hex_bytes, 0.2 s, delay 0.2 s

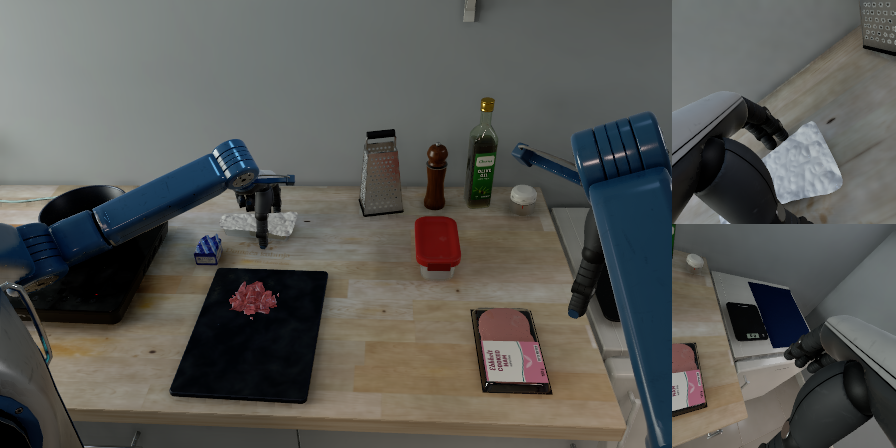R 354 568 633, 0 100 0, 76 0 65, 136, tips 21 -15 175, 30 148 177, 6 149 178, -18 150 173, -40 147 146. L -207 885 1219, 0 100 0, -7 0 -100, 114, tips 21 1 177, 34 -134 178, 8 -134 178, -14 -58 94, -31 -55 85. Camera 916, -3 59 81, 100 4 0

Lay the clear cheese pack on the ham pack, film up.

8008008008008008000008008008008008008008008008008008008008008008008008008008008008004518007A3801800860800800859800800800800800800800
